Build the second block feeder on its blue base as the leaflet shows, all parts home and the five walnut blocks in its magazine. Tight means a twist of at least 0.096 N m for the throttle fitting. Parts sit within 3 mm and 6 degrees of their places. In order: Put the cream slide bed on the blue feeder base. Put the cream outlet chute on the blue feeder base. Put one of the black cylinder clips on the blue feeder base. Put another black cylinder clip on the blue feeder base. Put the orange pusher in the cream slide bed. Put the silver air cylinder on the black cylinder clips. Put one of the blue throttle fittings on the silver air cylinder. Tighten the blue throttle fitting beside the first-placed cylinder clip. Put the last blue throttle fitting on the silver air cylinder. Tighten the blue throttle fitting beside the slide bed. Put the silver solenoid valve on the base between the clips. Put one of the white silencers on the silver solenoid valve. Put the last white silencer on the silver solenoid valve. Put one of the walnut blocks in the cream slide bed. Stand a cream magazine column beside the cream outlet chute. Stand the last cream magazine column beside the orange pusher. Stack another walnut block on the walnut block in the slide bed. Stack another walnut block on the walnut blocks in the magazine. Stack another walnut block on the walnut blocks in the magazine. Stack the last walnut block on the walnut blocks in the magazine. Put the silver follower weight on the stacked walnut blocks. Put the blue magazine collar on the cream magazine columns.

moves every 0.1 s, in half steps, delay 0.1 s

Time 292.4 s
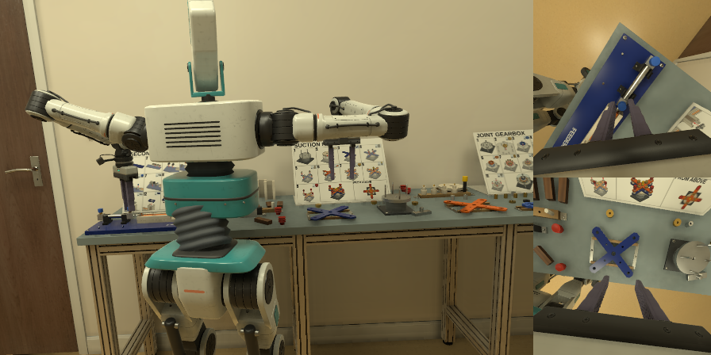C511 R569570597500600500600500498060e593517528 L363592614501600500425501566029e325489559

L498500500500440500500
L500500500500440500500
L500500500500440500500
L500500500500440500500
L500500500500454500500
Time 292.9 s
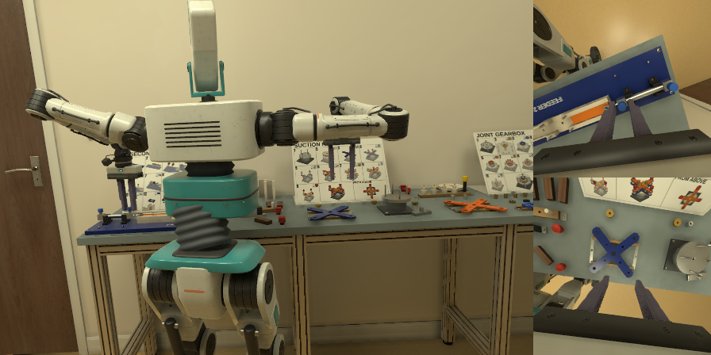C511 R569570597500600500600500498060e593517528 L363592614501600501401501514029e325488560

L500500500500478500500
hold
hold
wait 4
L502500500500500500495
hold
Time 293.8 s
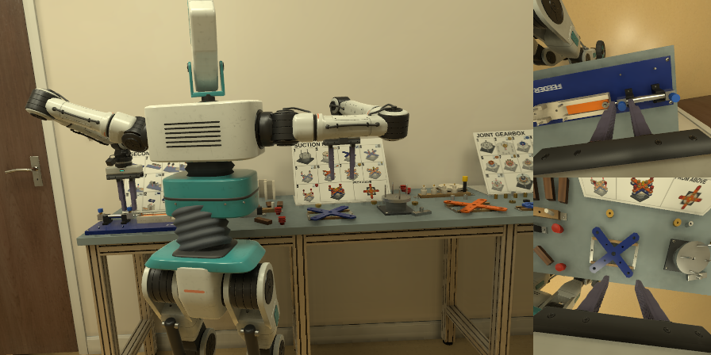C511 R569570597500600500600500498060e593517528 L363591614501600501400501505029e325488560

hold
hold
L500500500500500500495
L500500500500500500495
L500500500500500500495
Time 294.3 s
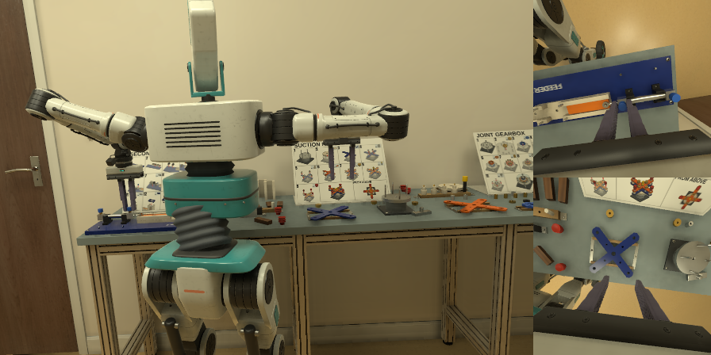C511 R569570597500600500600500498060e593517528 L363591614501600501400501505019e325488560

L500500500500500500495
hold
L500500500500500500495
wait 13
L500500500500518500500
L500500500500550500500
L500500500500570500500
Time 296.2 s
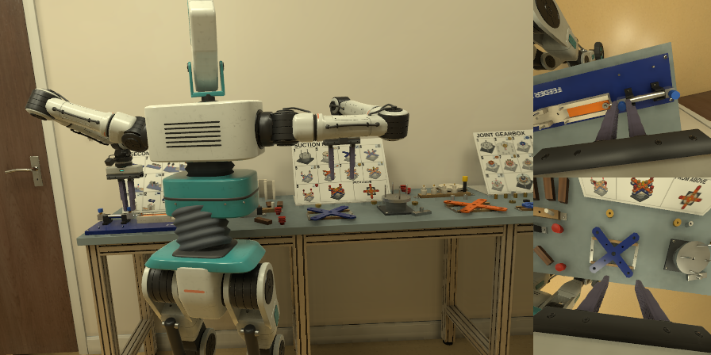C511 R569570597500600500600500498060e593517528 L363592614501600501403501522018e325488560

L500500500500576500500
L500500500500578500500
L500500500500578500500
L500500500500578500500
L500500500500578500500
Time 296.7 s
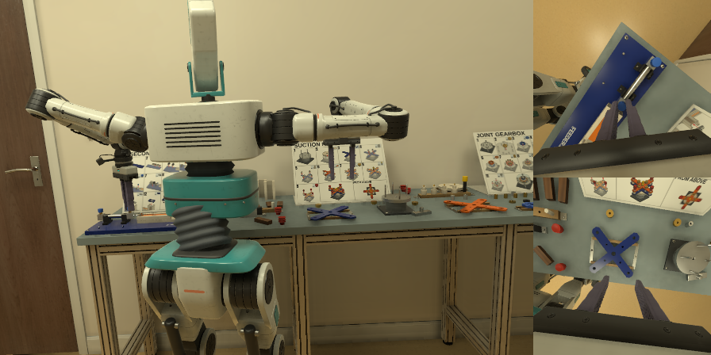C511 R569570597500600500600500498060e593517528 L363592614501600500443501582018e325488560

L500500500500578500500
L500500500500578500500
L500500500500578500500
L500500500500578500500
L500500500500578500500
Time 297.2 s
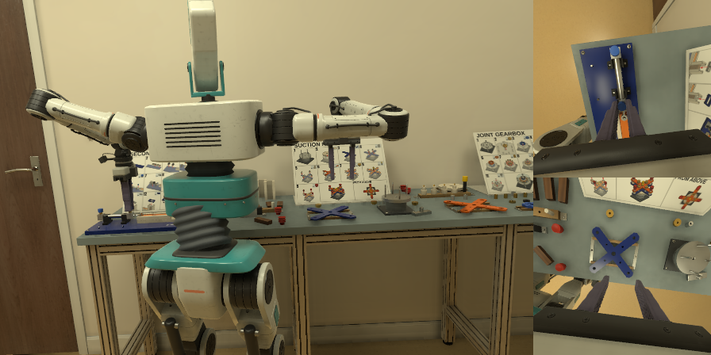C511 R569570597500600500600500498060e593517528 L363592614501600499515501599018e325488560

L500500500500578500500
L500500500500578500500
L500500500500578500500
L500500500502578500500
L500500500502578500500
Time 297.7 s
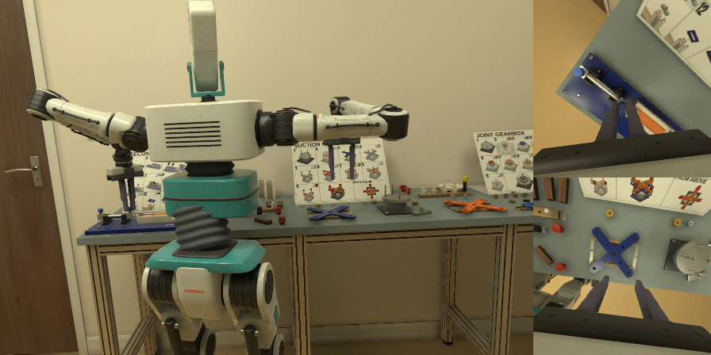C511 R569570597500600500600500498060e593517528 L363592614500600499578501562018e325488560

L500500500500576500500
L500500500500576500500
L500500500500578500500
L500500500500560500500
L500500500500528500500
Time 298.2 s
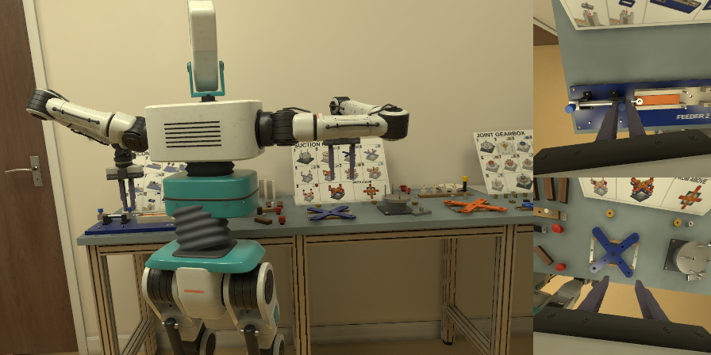C511 R569570597500600500600500498060e593517528 L363592614500600499600500498018e325488560

hold
hold
L500500500500500500515
L500500500500500500511
hold
hold
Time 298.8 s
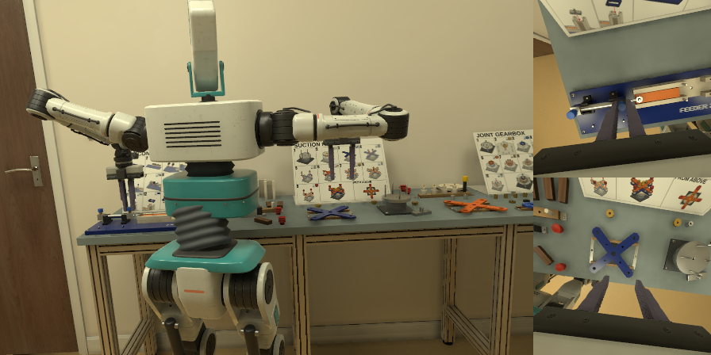C511 R569570597500600500600500498060e593517528 L363592614499600499600501495033e325488560

hold
hold
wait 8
L500500500500486500500
L500500500500462500500
L500500500500444500500
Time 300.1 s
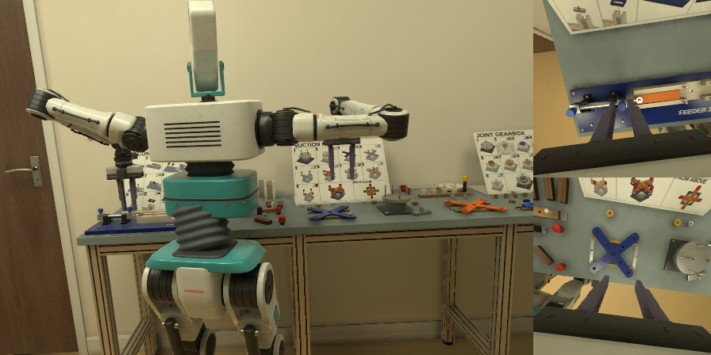C511 R569570597500600500600500498060e593517528 L363592614500600499600501509029e326488560

L500500500500440500500
L500500500500440500500
L500500500500440500500
L500500500500440500500
L500500500500440500500
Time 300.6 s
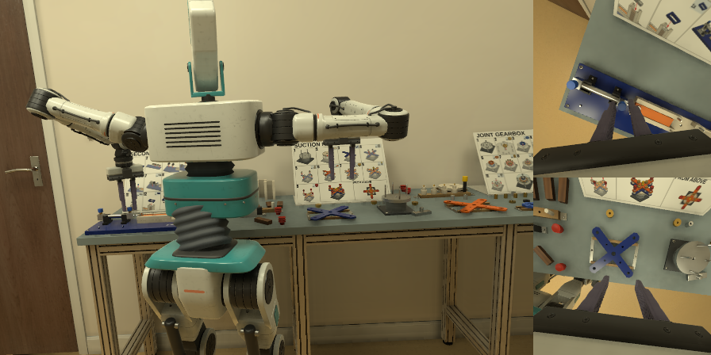C511 R569570597500600500600500498060e593517528 L363592614500600499578501562029e326488560

L500500500500440500500
L500500500500440500500
L500500500500440500500
L500500500500440500500
L500500500500440500500
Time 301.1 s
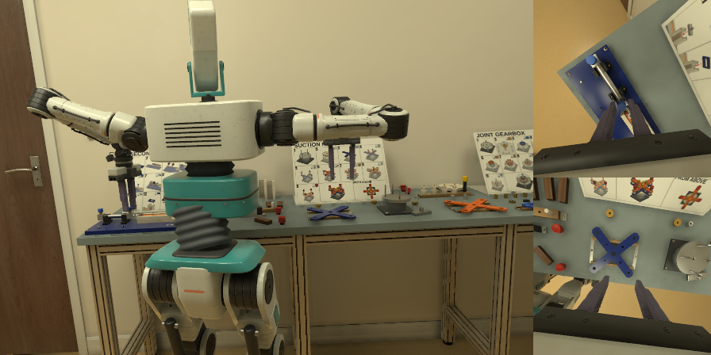C511 R569570597500600500600500498060e593517528 L363592614500600499531501595029e326487561

L498500500500440500500
L498500500500440500500
L500500500500440500500
L502500500500440500500
L500500500500440500500
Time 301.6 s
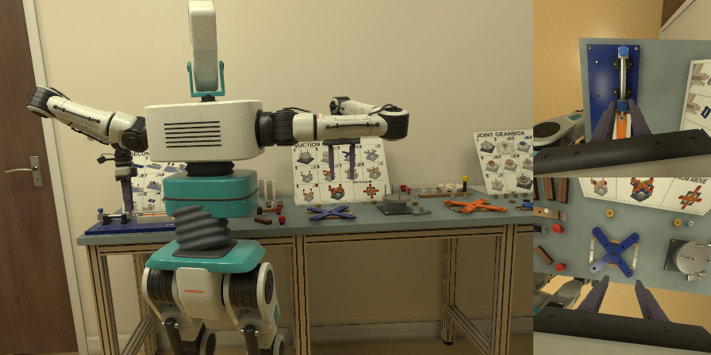C511 R569570597500600500600500498060e593517528 L363592614501600499474501597029e326486561

L500500500502440500500
L500500500502440500500
L502500500500440500500
L502500500500440500500
L500500500500440500500
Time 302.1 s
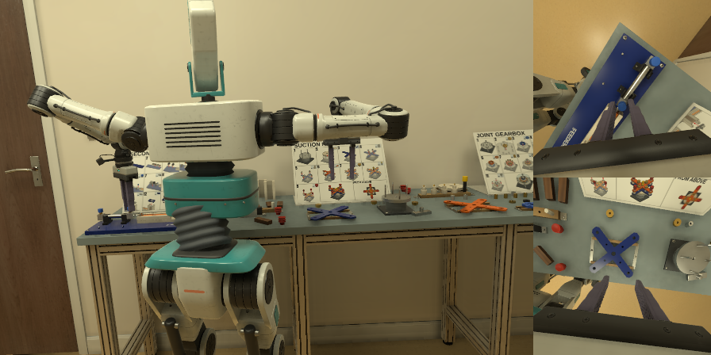C511 R569570597500600500600500498060e593517528 L363592614501600500425500566029e327485561

L500500500500440500500
L500500500500440500500
L500500500500440500500
L500500500500440500500
L498500500500454500500
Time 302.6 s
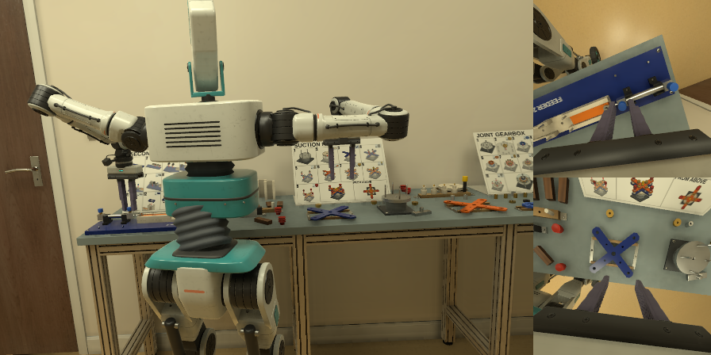C511 R569570597500600500600500498060e593517528 L363592614501600501401500514029e327485562

L498500500500478500500
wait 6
L500500500500500500495
hold
hold
hold
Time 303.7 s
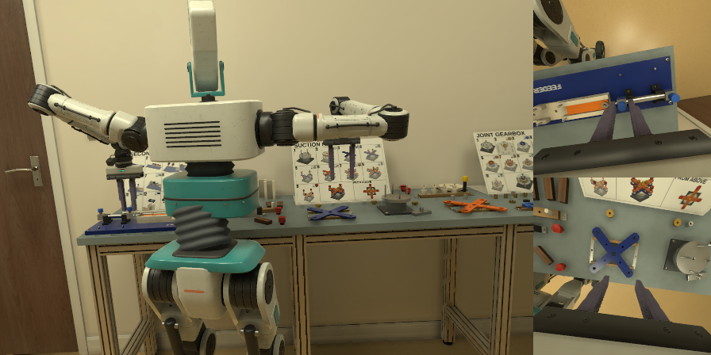C511 R569570597500600500600500498060e593517528 L363592614500600501400500505029e327485561

L500500500500500500505
L500500500500500500505
L500500500500500500505
L500500500500500500505
hold
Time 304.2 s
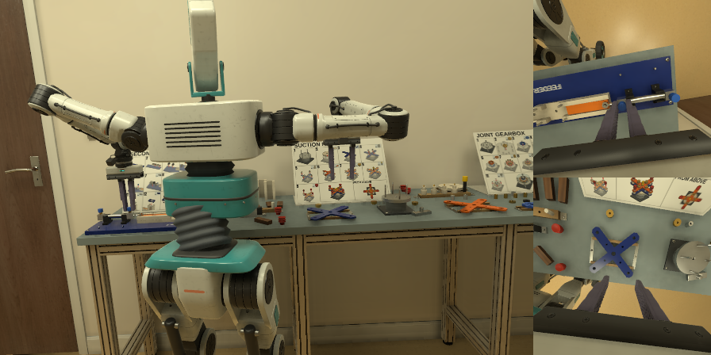C511 R569570597500600500600500498060e593517528 L363592614501600501400501505018e327485561

L500500500500500500505
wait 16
L500500500500518500500
L500500500500550500500
L500500500500570500500
L500500500500576500500
L500500500500578500500
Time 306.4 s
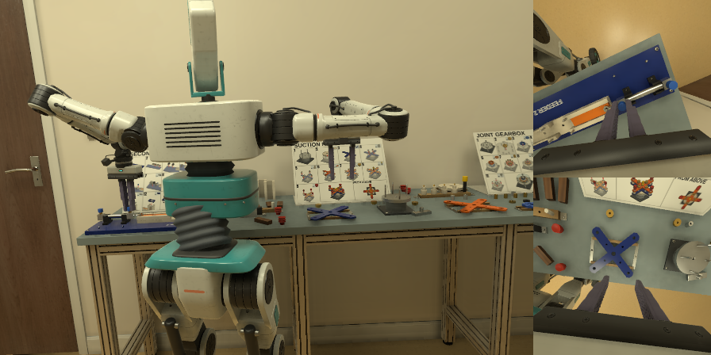C511 R569570597500600500600500498060e593517528 L363592614501600500410500543018e327485561

L500500500500580500500
L500500500500490500500
hold
hold
hold
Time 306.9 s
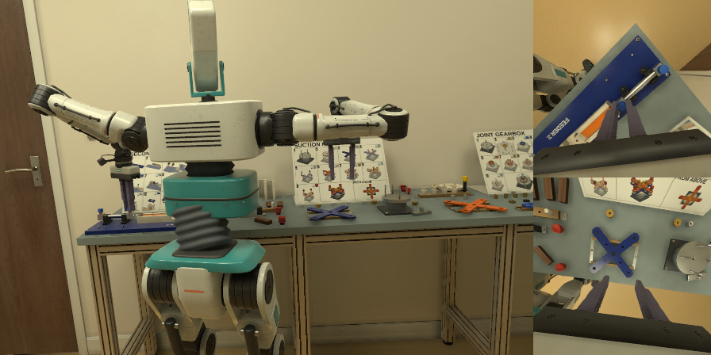C511 R569570597500600500600500498060e593517528 L363592614501600500419501558018e327485561

hold
L500500500500500500514
L500500500500500500511
hold
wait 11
L500500500500488500500
